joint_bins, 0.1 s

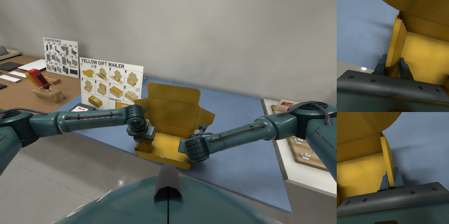R joints 75 30 -110 124 37 -88 118, 378 -107 35, 46 -12 -88, -25 -97 0, 9. L joints 69 36 -92 109 61 -78 62, 423 106 36, 15 -3 -99, -25 -97 0, 34. Torso joints 389. Base. Head 0 45. Camera 110 0 540, 71 0 -71, 0 -100 0

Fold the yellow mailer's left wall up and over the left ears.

128 128 128 128 128 129 128 0 127 127 127 125 127 128 127 33 128 128 128 128 128 128
